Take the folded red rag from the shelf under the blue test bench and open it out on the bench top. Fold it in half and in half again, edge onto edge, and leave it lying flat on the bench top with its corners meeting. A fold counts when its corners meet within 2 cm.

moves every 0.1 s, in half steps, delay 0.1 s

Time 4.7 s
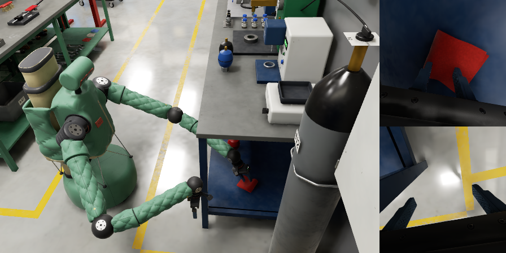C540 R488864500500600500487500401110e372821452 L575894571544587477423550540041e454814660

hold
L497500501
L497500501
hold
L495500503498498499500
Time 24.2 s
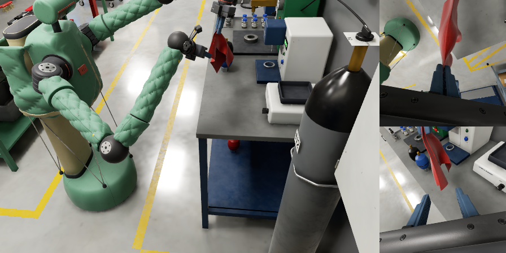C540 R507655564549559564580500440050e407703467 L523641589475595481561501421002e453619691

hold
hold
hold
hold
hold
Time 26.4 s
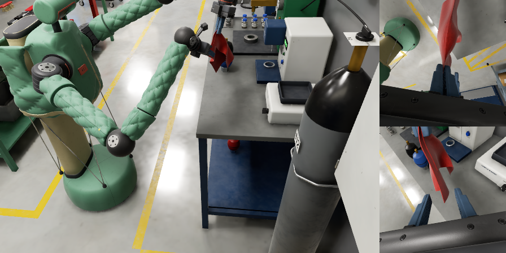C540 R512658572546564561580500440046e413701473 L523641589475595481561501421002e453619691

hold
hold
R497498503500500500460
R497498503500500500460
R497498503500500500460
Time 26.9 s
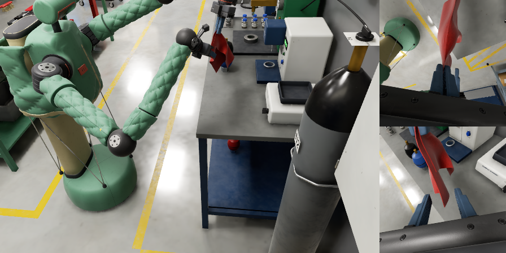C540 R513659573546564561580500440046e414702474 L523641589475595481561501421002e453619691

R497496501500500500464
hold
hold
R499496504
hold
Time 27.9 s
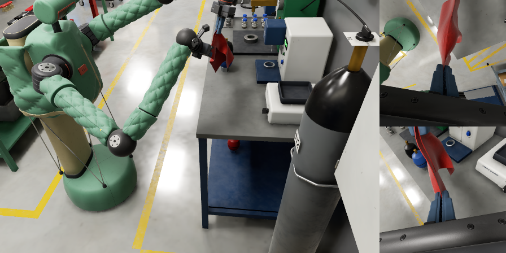C540 R513660573546564561580501440002e414702474 L523641589475595481561501421002e453619691

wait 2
L498508506e506510483
L498518506
L500522506
L500518506500500500528
L498512506
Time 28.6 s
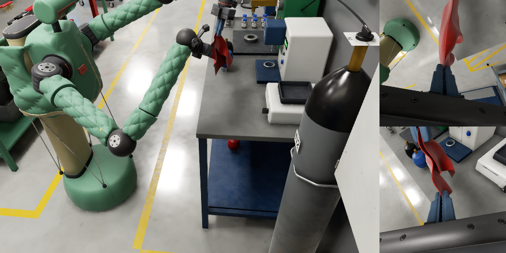C540 R513659573546564561580501440002e414702474 L523644589475595481561501421002e453620692

hold
hold
L500494506
L510486522
L522480543499500497500
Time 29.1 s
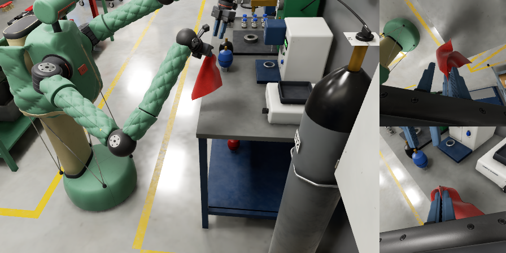C540 R513659573546564561580501440002e414702474 L523646590475595482561501421030e453621693

L531488560497508489500
L535504566496516480507e503510524
L532520558496528467500e500512540
R497496501499502502500 L526532548495536458512e497516556
R504496499499512508500 L524540541494538454500
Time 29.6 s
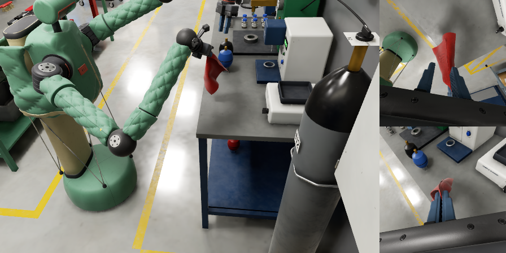C540 R513660573546564561580501440002e414702474 L531646603486597481552491415034e452621703

R513496500498524518500 L523546541494538452505
R519496500499536529500 L516550535494540452500
R523496499499544535500 L509552524494540454500
R525498495500550540500 L500552513492540453500e496548566
R525496495500550540500 L491550501493538451500e492546563
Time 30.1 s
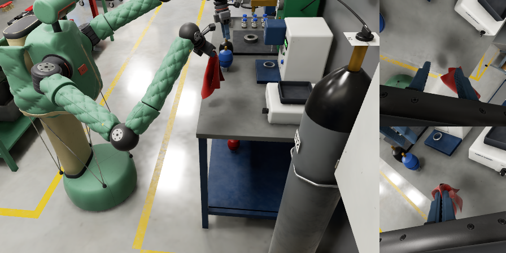C540 R517660572546573550562514423002e418695477 L537659612520595476511473404047e449628724

R523494495498550539500 L482550490493538451500e494552557
R522494497498550539500 L477552480494540452503e497558549
R522494497498550537500 L471550474494540454500e497556541
R520496496500548538500e535456549 L464552467494540454500e499558535
R520494496500548540500e524430535 L458552459492538453500e501560530
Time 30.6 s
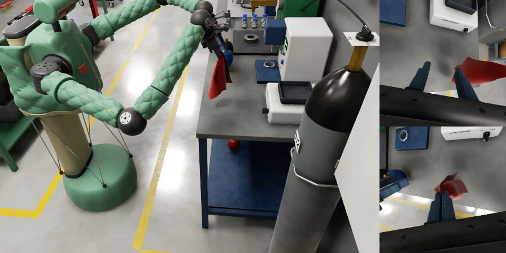C540 R524659571535588531514528405002e427683487 L533673608546579459465473410047e445638742

R518494497498548539500e514404523 L453554456492538453500
R518492495498550537500e512400527 L450554454494540454500
R518492495500548538500e517410539 L451550455493538456500
R520492498500548538500e516412547 L460544462495532463500
R520494498500550540500e518420556 L469534471497524472500
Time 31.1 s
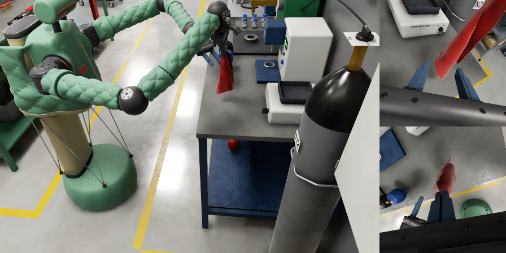C540 R530659571512597520464523410002e430661493 L522687598556554437429491430050e444652750

R518492497498550537500e523432566 L482516486497514484500
R517490499498548537500e526444576
R513490500498540531500e523454571 L496496499
R508492501499528523500e519476559
R503494499501516511500
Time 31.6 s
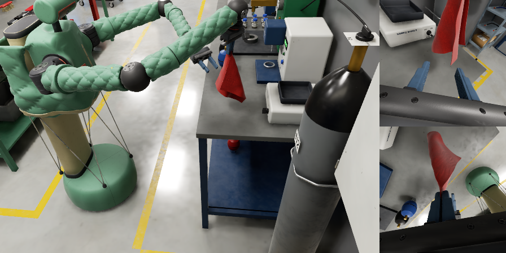C540 R535657571486597519424501435002e434641507 L518692594554545429421500439050e444659751

L497496497
hold
hold
hold
hold
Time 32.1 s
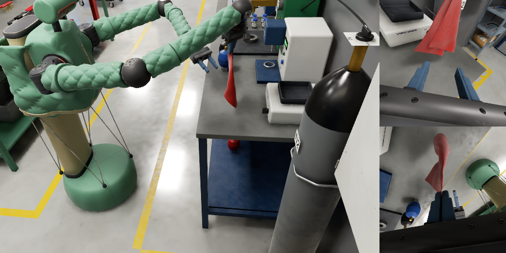C540 R536657571484597520421500439002e434641508 L518692594554545429421500439050e444659751

L499496497
R495498496 L499496496
hold
hold
hold
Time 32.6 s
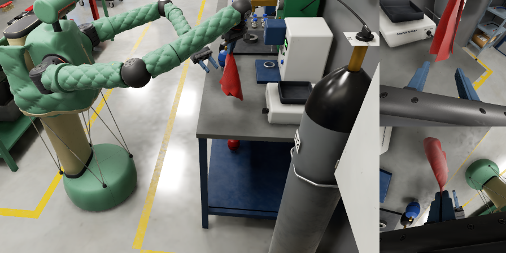C540 R536657570484597520421500438002e434641507 L518692594554545429421500439050e444659751

hold
hold
hold
hold
hold
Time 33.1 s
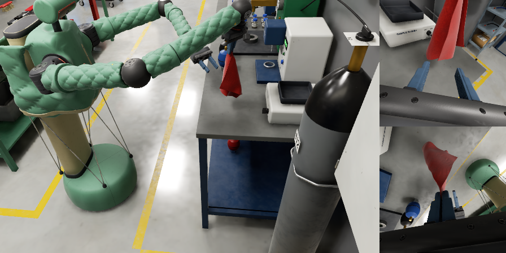C540 R536657570484597520421500438002e434641507 L518692594554545429421500439050e444659751

hold
hold
hold
hold
hold
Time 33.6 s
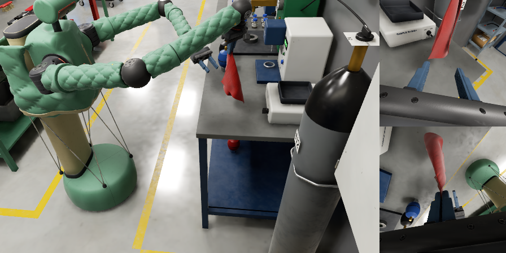C540 R536657570484597520421500438002e434641507 L518692594554545429421500439050e444659751

hold
hold
hold
hold
hold
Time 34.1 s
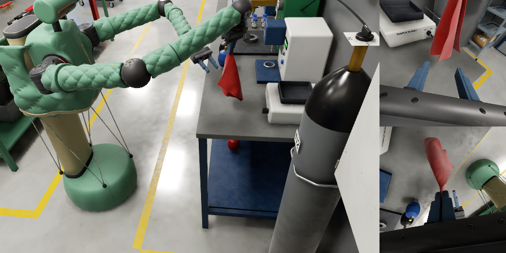C540 R536657570484597520421500438002e434641507 L518692594554545429421500439050e444659751

hold
hold
hold
hold
hold
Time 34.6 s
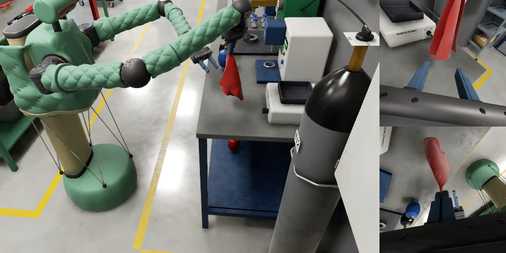C540 R536657570484597520421500438002e434641507 L518692594554545429421500439050e444659751

hold
hold
hold
hold
hold
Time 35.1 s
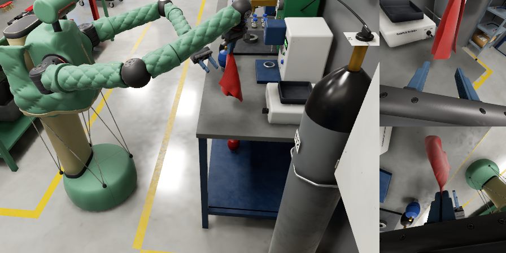C540 R536657570484597520421500438002e434641507 L518692594554545429421500439050e444659751

hold
hold
hold
hold
hold
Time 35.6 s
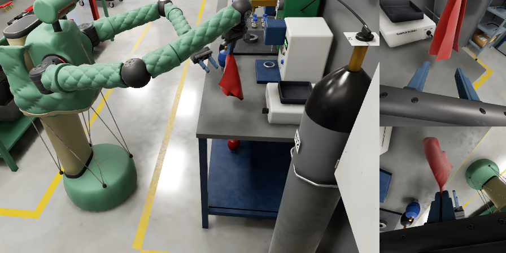C540 R536657570484597520421500438002e434641507 L518692594554545429421500439050e444659751

hold
hold
hold
hold
hold
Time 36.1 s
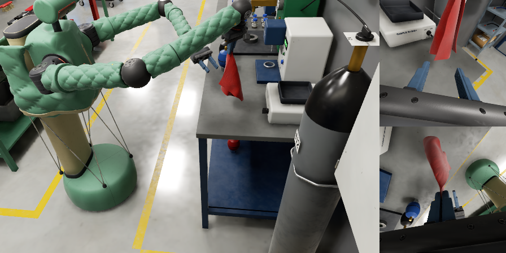C540 R536657570484597520421500438002e434641507 L518692594554545429421500439050e444659751

hold
hold
hold
hold
hold
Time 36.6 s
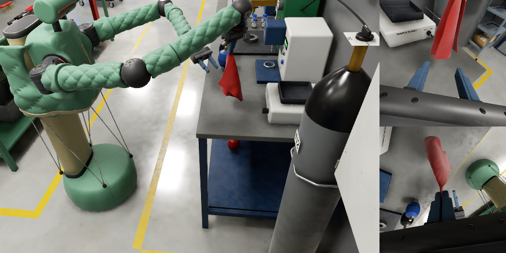C540 R536657570484597520421500438002e434641507 L518692594554545429421500439050e444659751

hold
hold
hold
hold
L503502497500508500500
